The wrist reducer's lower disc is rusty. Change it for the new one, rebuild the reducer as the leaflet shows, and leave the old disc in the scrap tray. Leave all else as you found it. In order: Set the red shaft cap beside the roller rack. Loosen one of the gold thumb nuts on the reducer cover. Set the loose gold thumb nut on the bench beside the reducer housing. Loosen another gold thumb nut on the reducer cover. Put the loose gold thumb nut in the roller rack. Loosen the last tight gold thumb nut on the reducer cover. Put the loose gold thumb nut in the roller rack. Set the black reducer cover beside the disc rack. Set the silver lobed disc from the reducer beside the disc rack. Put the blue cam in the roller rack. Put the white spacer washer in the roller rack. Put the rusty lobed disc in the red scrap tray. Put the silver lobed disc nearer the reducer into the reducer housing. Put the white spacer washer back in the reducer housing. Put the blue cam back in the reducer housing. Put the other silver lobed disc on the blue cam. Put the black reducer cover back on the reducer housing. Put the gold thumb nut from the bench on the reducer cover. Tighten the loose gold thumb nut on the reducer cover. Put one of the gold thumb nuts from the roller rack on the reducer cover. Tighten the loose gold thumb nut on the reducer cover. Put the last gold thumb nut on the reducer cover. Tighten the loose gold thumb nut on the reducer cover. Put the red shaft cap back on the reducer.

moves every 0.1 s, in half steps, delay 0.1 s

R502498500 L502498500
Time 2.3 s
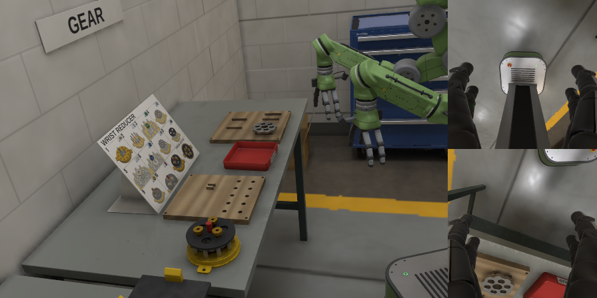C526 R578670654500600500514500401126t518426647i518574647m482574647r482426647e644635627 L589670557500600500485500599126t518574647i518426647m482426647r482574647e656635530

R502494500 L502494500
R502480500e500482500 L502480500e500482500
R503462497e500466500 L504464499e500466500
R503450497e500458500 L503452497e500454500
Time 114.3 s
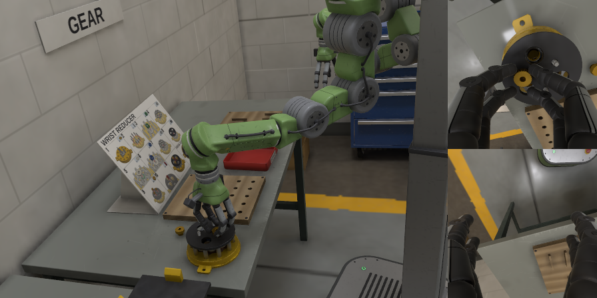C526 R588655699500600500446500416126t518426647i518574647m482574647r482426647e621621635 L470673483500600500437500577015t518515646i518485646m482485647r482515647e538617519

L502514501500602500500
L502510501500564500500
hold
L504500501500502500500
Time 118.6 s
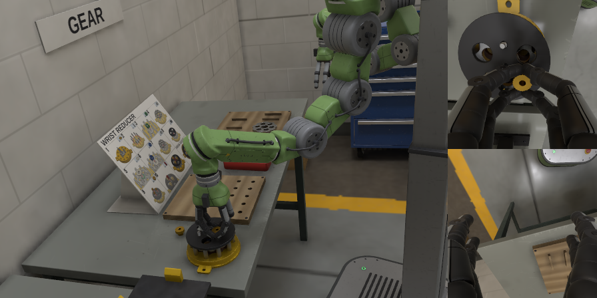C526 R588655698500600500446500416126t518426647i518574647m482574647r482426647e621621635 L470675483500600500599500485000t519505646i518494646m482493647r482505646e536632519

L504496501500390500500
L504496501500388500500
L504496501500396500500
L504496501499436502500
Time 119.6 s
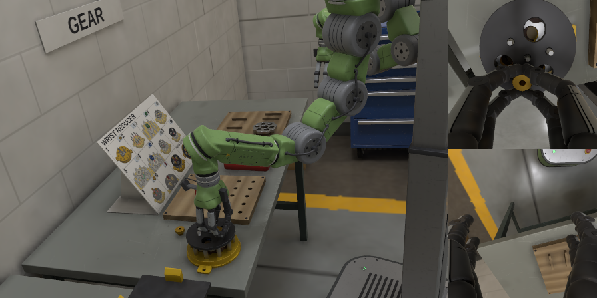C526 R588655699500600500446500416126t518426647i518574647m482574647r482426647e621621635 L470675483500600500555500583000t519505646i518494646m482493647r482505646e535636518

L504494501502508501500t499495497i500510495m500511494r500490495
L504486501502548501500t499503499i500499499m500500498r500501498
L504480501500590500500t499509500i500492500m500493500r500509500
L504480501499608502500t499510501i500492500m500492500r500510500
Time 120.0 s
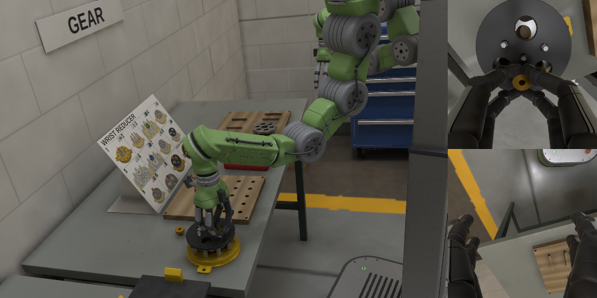C526 R588655698500600500446500416126t518426647i518574647m482574647r482426647e621621635 L470673483500600500581500559002t519508645i518491646m482492646r482508646e535634518

L504488501500612500500t499509501i500492501m500491501r500509501
L504498501500612500500t500504501i500496501m500495501r500505501
L500500500500612500500t500501500i500499500m500499500r500501500
L501500498500612500500t500499500i500501500
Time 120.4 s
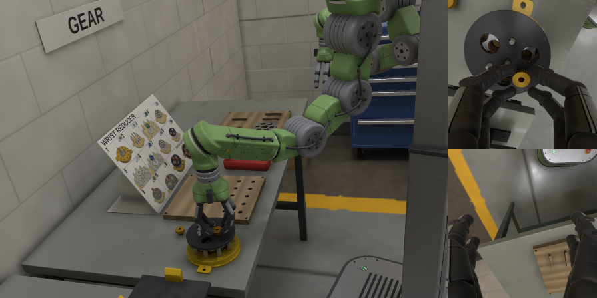C526 R589655699500600500446500416126t518426647i518574647m482574647r482426647e621621635 L471672484500600500599500488017t518516647i518484647m482484647r482516647e536631518

L502498499500612500500r500499500
L502498501500612500500
L504498501500612500500
L504496501499612502500
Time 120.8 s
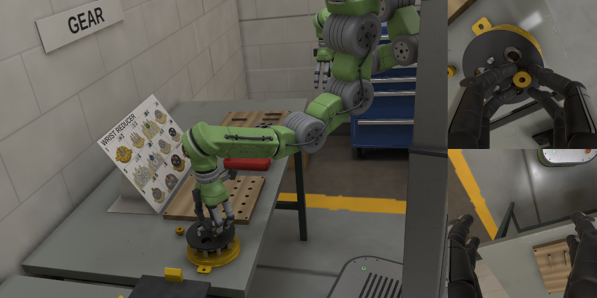C526 R588655699500600500446500416126t518426647i518574647m482574647r482426647e621621635 L470672484500600500546500411015t518515647i518485647m482485646r482515647e536627519

L504498501499610502500
L502498501500610500500
L502498501500612500500
L502498501500612500500
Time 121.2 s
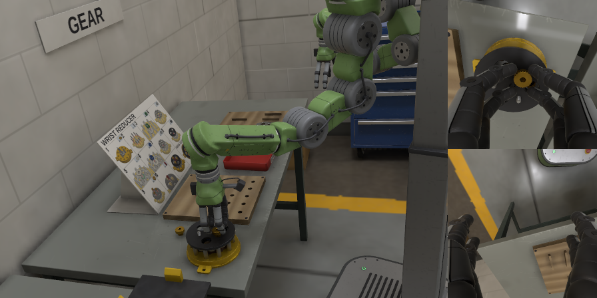C526 R588655699500600500446500416126t518426647i518574647m482574647r482426647e621621635 L471672484500600500464500407015t518515647i518485647m482485646r482515647e537624519

L502498499499612502500
L502498501499610502500
L504498501500610500500
L502498501500612500500
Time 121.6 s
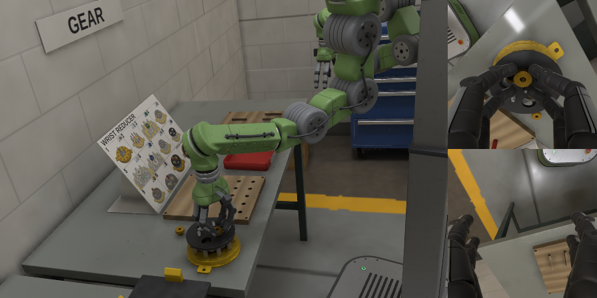C526 R588655699500600500446500416126t518426647i518574647m482574647r482426647e621621635 L471672484500600500406500466015t518515647i518485647m482485646r482515647e538620519

L502498499499612502500
L502498501499612502500
L502498501500610500500
L502498501500612500500
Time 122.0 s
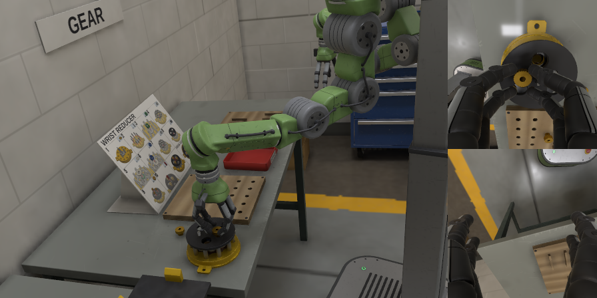C526 R588655699500600500446500416126t518426647i518574647m482574647r482426647e621621635 L470672484500600500413500548015t518515647i518485647m482485646r482515647e538617519

L502500499499612502500
L504508501500612500500
L504514501500604500500
L502510501499564502500
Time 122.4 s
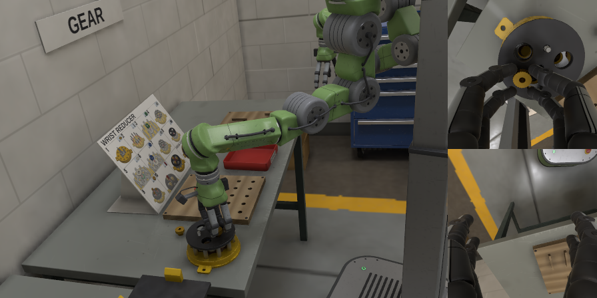C526 R588655699500600500446500416126t518426647i518574647m482574647r482426647e621621635 L471674484500600500477500597015t518515647i518485647m482485646r482515647e538614520

Le501474498
L502498499500502500500
hold
hold
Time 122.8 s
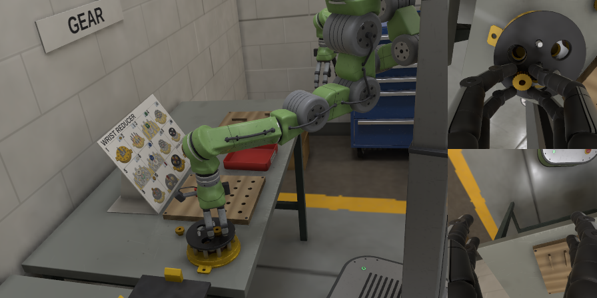C526 R588655699500600500446500416126t518426647i518574647m482574647r482426647e621621635 L470675483500600500487500599015t518515647i518485647m482485646r482515647e539613520

Lt500497500i500503500m500502500r500497500
Lt500495500i500505500m500505500r500495500
Lr500495500
Lt500495500i500505500m500505500r500495500
Lt501500500i500505500m500505500r500495500
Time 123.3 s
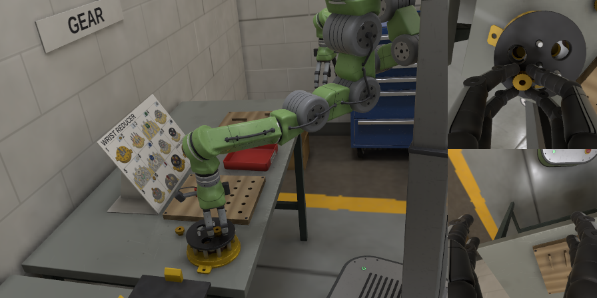C526 R588655699500600500446500416126t518426647i518574647m482574647r482426647e621621635 L470675484500600500487500599006t518511647i518489647m482489647r482510647e539613520

L502500501500492500500t500501500i500501500m500505500r500494500
Re500502500 L504500501500452500500t500499499i500502499m500501499r500499499e500490500
L504498501500410500500t500494498i500507497m500506497r500493497
L502498501500392500500t500490497i500512495m500510495r500490495
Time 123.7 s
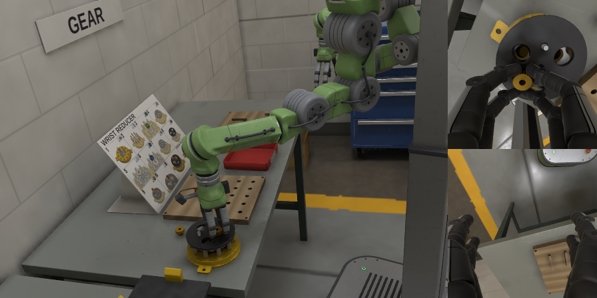C526 R588655699500600500446500416126t518426647i518574647m482574647r482426647e621621635 L470675484500600500462500593005t518511647i518491647m482492647r482507647e539612520

L502498501500388500500t500489495i500515493m500513493r500486493
L504496501500388500500t500490495i500515493m500514493r500486493
L504496501500388500500t500490495m500515493r500485492
L502496501500388500500i500514493
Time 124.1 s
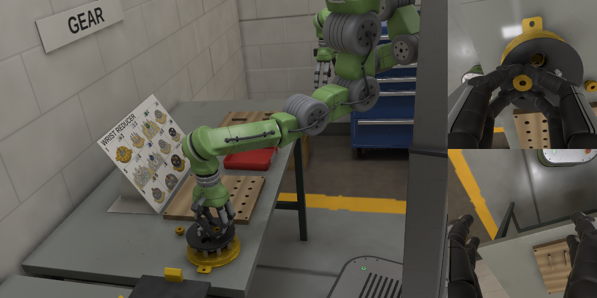C526 R588655699500600500446500416126t518426647i518574647m482574647r482426647e621621635 L470675484500600500405500533000t519507645i518494646m482493645r482506646e538616520

L502496501500388500500
L502496501498390499500
L502496501498388499500
L502496501500388500500
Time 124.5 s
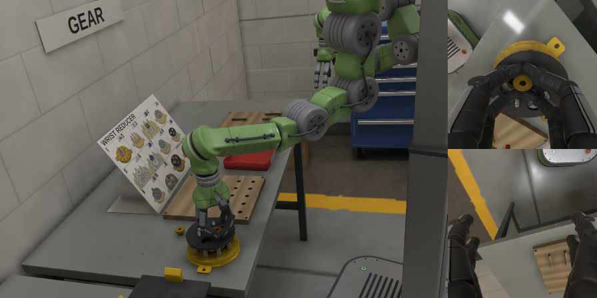C526 R588655699500600500446500416126t518426647i518574647m482574647r482426647e621621635 L470675484500600500419500441000t519507645i518494645m482494645r482505646e538621519

L502496499500390500500
L504496499500388500500
L504496501500388500500e500512500
L504496501500388500500
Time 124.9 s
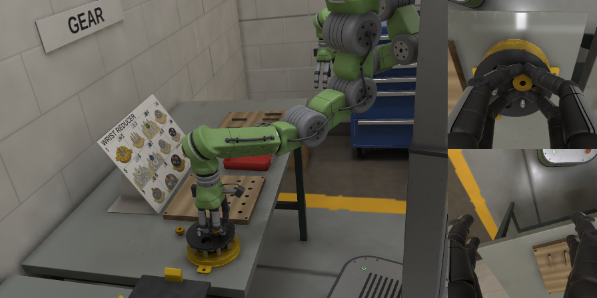C526 R588655699500600500446500416126t518426647i518574647m482574647r482426647e621621635 L470675484500600500491500400000t519506645i518494645m482494645r482505646e538625519

L504496501500388500500t499491496
L504496499500388500500
L504496499500388500500
L504496501500388500500
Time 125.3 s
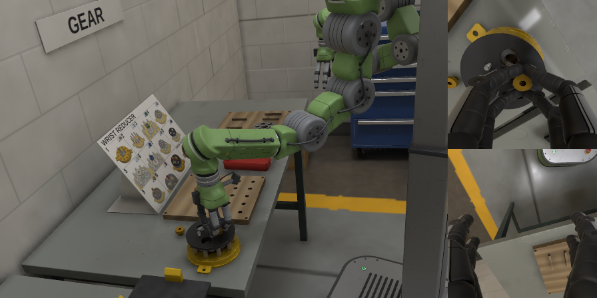C526 R588655698500600500446500416126t518426647i518574647m482574647r482426647e621621635 L470675484500600500562500421000t519506645i518494646m482493645r482505646e537627519

L504496501500390500500r500486493
L504496501500388500500
L504496501500388500500
L504496501500388500500
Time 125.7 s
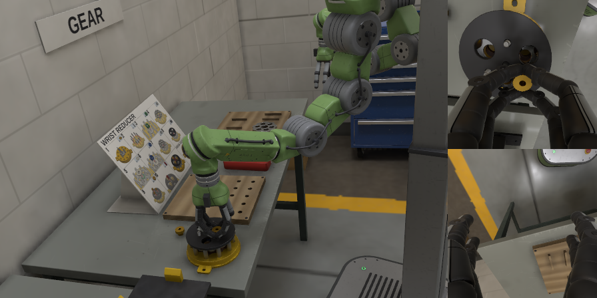C526 R588655698500600500446500416126t518426647i518574647m482574647r482426647e621621635 L470675483500600500600500505000t519506645i518494646m482494645r482505646e536631519

L504496501500388500500
L504496501500388500500
L504496501500396500500
L504496501499436502500
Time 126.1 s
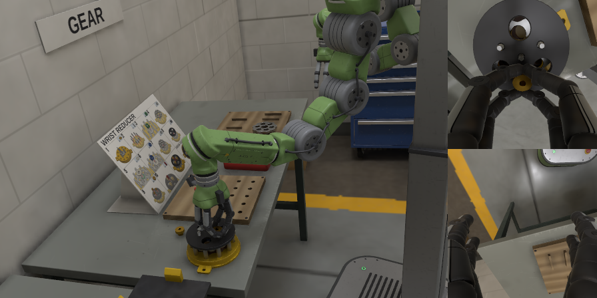C526 R588655699500600500446500416126t518426647i518574647m482574647r482426647e621621635 L470675483501600500563500577000t519506645i518494646m482494645r482505646e535634518

hold
L504496501500498500500t499493497i500512495m500512495r500488495
Lt499492496i500513493m500514493r500486493
Lt499491496i500514493
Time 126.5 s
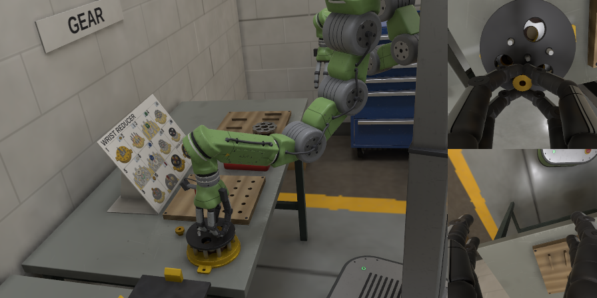C526 R588655699500600500446500416126t518426647i518574647m482574647r482426647e621621635 L470675483500600500555500583000t519506645i518494646m482493645r482505646e535635518

hold
Lt499495497i500509495m500509495r500491495
L504492501500508500500t499503500i500499499m500499499r500502499
L504486501500548500500t499508501i500492501m500493501r500509501
L504480501499592502500t500509501i500491501m500492501r500510501
L504482501499610502500t500508501i500492501m500491502r500509501
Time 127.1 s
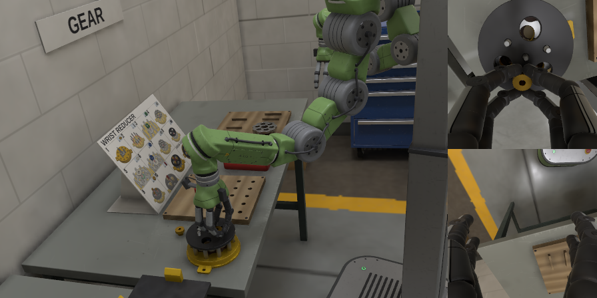C526 R588655698500600500446500416126t518426647i518574647m482574647r482426647e621621635 L470673483500600500575500566006t518511646i518489646m482490646r482510646e536633518

L504492501500614500500t500503500i500496500m500495501r500504500
L502498501501614498500i500499500m500499500r500501500
L500500500500614500500t500499500i500501500r500499500
L502500501500614500500
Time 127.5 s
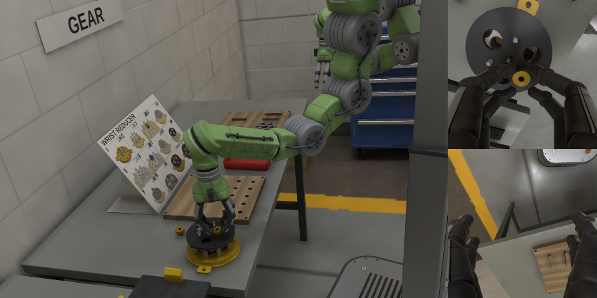C526 R589655699500600500446500416126t518426647i518574647m482574647r482426647e621621635 L471672484500600500599500486016t518516646i518484647m482484647r482516647e536630518

L502498501500612500500
L504498501500612500500
L504498501500614500500
L504498499500614500500
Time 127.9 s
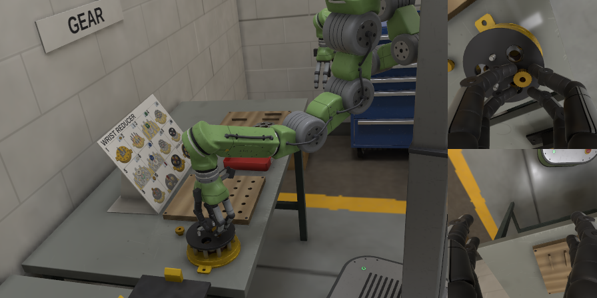C526 R588655699500600500446500416126t518426647i518574647m482574647r482426647e621621635 L470672484500600500562500422014t519515646i518485647m482485646r482515647e537627519

L502498501500612500500
L502498501499612502500
L502500501499614502500
L502498499500614500500
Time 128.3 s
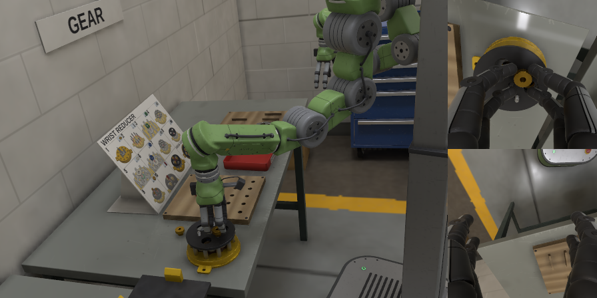C526 R588655699500600500446500416126t518426647i518574647m482574647r482426647e621621635 L471672484500600500470500405014t519515646i518485647m482485646r482515647e538623519

L502498501500614500500
L502498501499612502500
L504498501499612502500
L502496499500614500500
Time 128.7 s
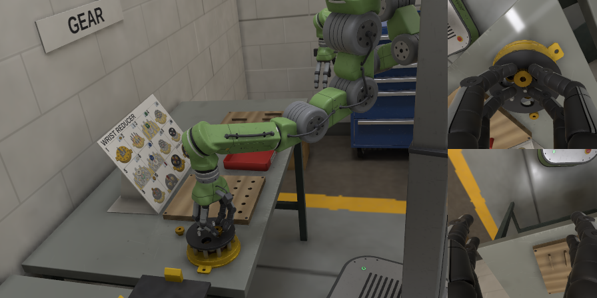C526 R588655699500600500446500416126t518426647i518574647m482574647r482426647e621621635 L470672484500600500408500461014t519515646i518485647m482485646r482515647e538620519

L502498501500614500500
L502498501499612502500
L504498501499614502500
L504498499500614500500
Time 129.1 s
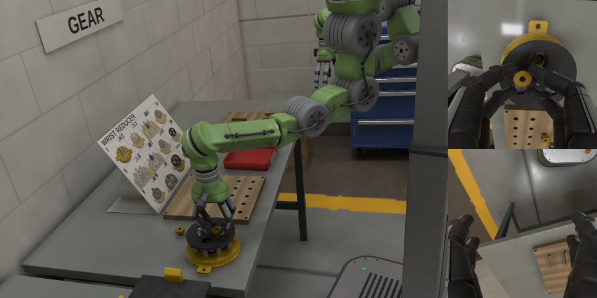C526 R588655699500600500446500416126t518426647i518574647m482574647r482426647e621621635 L470672484500600500411500546014t519515646i518485647m482485646r482515647e538616520

L502500501500612500500
L502508501499614502500
L502514501499606502500
L502510501500564500500
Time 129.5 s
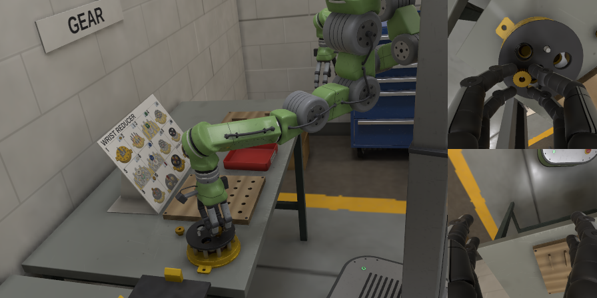C526 R588655699500600500446500416126t518426647i518574647m482574647r482426647e621621635 L471673484500600500477500597014t519515646i518485647m482485646r482515647e539613520

L502502499500522500500
hold
hold
Lt500498500i500503500m500502500r500497500
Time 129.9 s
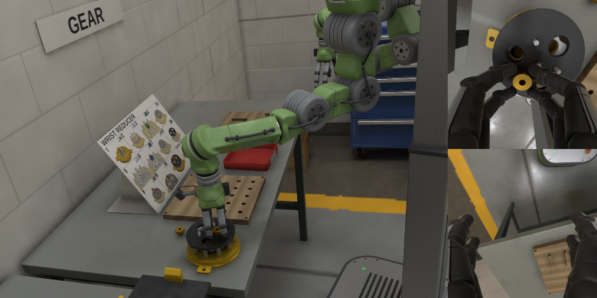C526 R588655699500600500446500416126t518426647i518574647m482574647r482426647e621621635 L470674483500600500496500600014t519515646i518485647m482485646r482515647e539613520

Lt500496500i500505500m500505500r500495500
Lt500496500i500505500r500495500
Lt500496500i500506500m500505500r500495500
Lt500495500i500506500m500505500r500495500
L502500501500490500500t500501500i500506499m500505500r500495500
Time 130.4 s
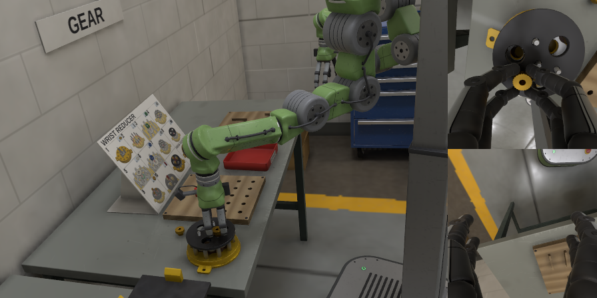C526 R588655699500600500446500416126t518426647i518574647m482574647r482426647e621621635 L470674483500600500496500600006t519511647i518490647m482490647r482510647e539613520

L502500501500450500500t500501500i500506499m500505500r500495500
L504498501500410500500t500497499i500505498m500503499r500496499
L504498501500390500500t500491497i500510495m500509495r500491495
L502498501500386500500t500487495i500516492m500515492r500485492
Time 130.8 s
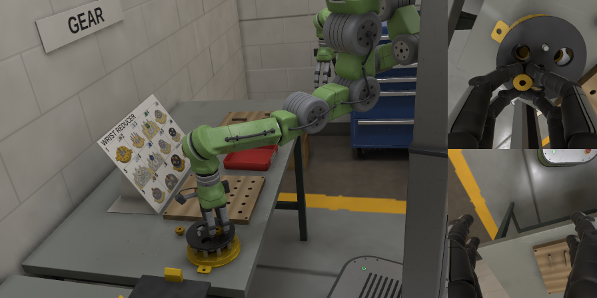C526 R588655699500600500446500416126t518426647i518574647m482574647r482426647e621621635 L470674483500600500451500587001t519510647i518493647m482492647r482507647e539616520

L502498501500388500500t500488494i500517491m500516491r500483491
L504496501500388500500t500490495m500516492r500484492
L502496501500386500500
L501496502500386500500t499493497
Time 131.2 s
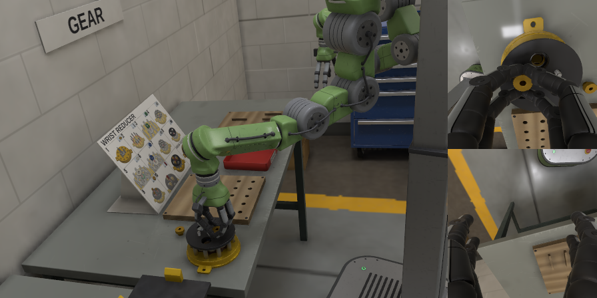C526 R588655699500600500446500416126t518426647i518574647m482574647r482426647e621621635 L471675483500600501402500519000t519504644i518497645m482494646r482505646e538620519

L502496501498386499500
L502496501500386500500
L502496501500386500500
L502496501500386500500
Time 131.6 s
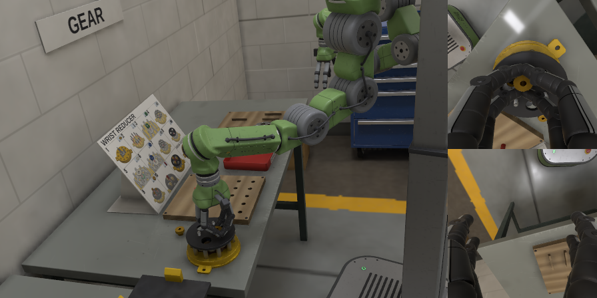C526 R588655699500600500446500416126t518426647i518574647m482574647r482426647e621621635 L471675484500600500416500446000t519504644i518496645m482494646r482505646e538623519

L502496501500388500500
L502496499500388500500
L502496499500386500500
L502496499500386500500t499493497
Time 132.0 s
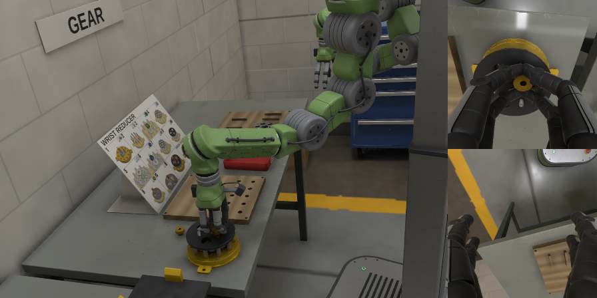C526 R588655699500600500446500416126t518426647i518574647m482574647r482426647e621621635 L470675484500600500487500401000t519504644i518496645m482494646r482505646e537627519

L504496499500386500500
L504496499500386500500
L504496499501386498500i500515492
L504496499500388500500
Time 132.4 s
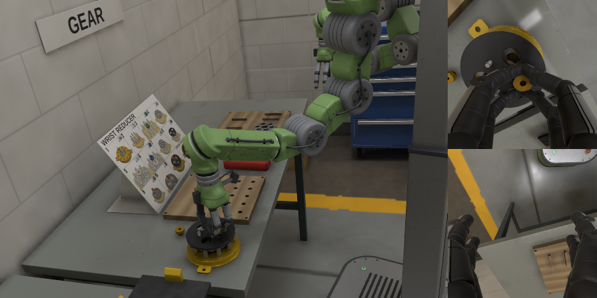C526 R588655699500600500446500416126t518426647i518574647m482574647r482426647e621621635 L470675484499600500568500426000t519503645i518496646m482494646r482505646e537631519

L504496501500388500500
L504496501500386500500
L504496501500386500500
L504496501502386501500
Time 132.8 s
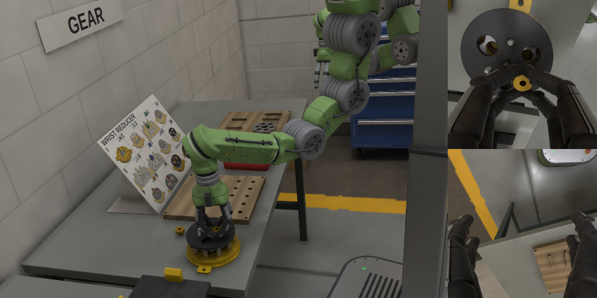C526 R588655699500600500446500416126t518426647i518574647m482574647r482426647e621621635 L470674483500600500600500504000t519503645i518496646m482493646r482505646e536634518

L506496502502388501500
L506496502500396500500
L504496501500434500500
Lr500484492
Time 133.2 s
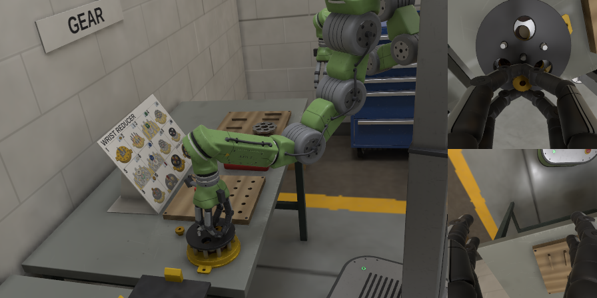C526 R588655698500600500446500416126t518426647i518574647m482574647r482426647e621621635 L470674483500600500559500581000t519503645i518496646m482493646r482505646e535636518

L506496502500496500500
Lt499494497i500514493m500515493r500486493
Lt499493496i500516492m500516492r500484492
Li500515492r500485492
